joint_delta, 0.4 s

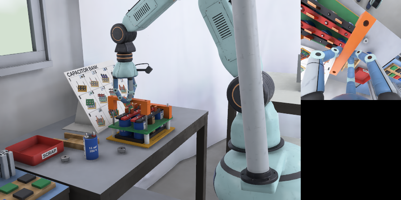R joints 2 12 106 0 54 -92, 439 -16 182, 1 0 -100, 1 100 0, 14, tips 0 -32 146, 6 3 146, -5 3 146. Torso joints 270. Base. Camera -218 948 493, 48 -84 -26, -87 -49 -2

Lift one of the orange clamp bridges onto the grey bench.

R429509478487515577486t500510497i487493492m513492492
